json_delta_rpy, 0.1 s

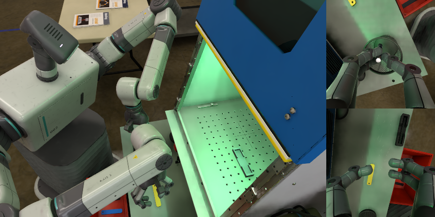R 631 -85 880, 21 -22 -95, -51 -86 8, 27, tips 0 -23 129, 12 22 131, -12 21 130. L 443 100 858, 19 -8 -98, -97 -20 -17, 1, tips 0 10 145, 12 -5 146, -12 -12 147. Camera 816 -326 1625, -37 58 -73, 84 54 0

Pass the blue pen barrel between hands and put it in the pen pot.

{"right": {"position": {"x": -0.3, "y": -0.3, "z": 0.2}}, "left": {"grip": 0.00}}
